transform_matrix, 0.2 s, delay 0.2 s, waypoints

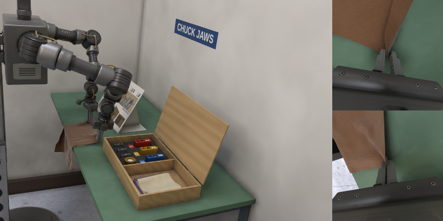R 405 -118 34, -14 18 -97, 99 0 -14, 2. L 420 159 24, 1 0 -100, -18 98 0, 13. Base. Camera -55 -1774 880, 43 83 -35, 90 -42 12
right matrix: 0.022 0.990 -0.140 0.405 0.984 0.004 0.178 -0.118 0.176 -0.141 -0.974 0.034; gripper: 0.002
left matrix: -0.983 -0.182 0.008 0.420 -0.182 0.983 -0.002 0.159 -0.007 -0.003 -1.000 0.024; gripper: 0.013
base: 0.000 0.000 0.000

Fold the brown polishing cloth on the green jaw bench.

right matrix: 0.021 0.990 -0.139 0.405 0.984 0.004 0.177 -0.119 0.176 -0.140 -0.974 0.034; gripper: 0.000
left matrix: -0.978 -0.207 0.005 0.419 -0.207 0.978 0.026 0.173 -0.011 0.024 -1.000 0.022; gripper: 0.030
base: -0.001 0.000 0.000
